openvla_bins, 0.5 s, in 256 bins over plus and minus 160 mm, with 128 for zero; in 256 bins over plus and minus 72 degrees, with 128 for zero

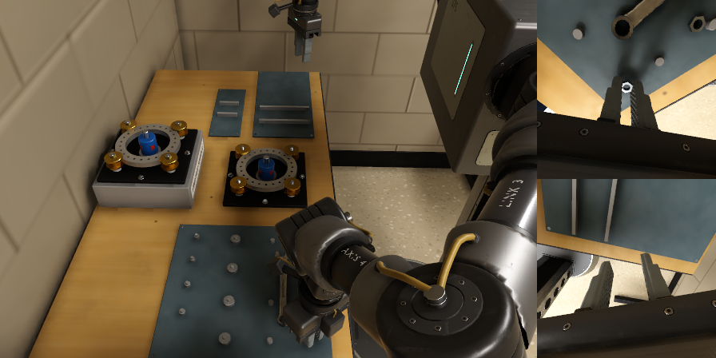R 96 -355 1214, 0 74 68, -41 -62 67, 36. L 77 273 743, -1 73 68, 80 -41 45, 12. Base. Camera 727, 0 -73 -68

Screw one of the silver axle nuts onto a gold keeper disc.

128 128 128 128 128 128 82 126 92 130 128 128 128 0 128 128 128
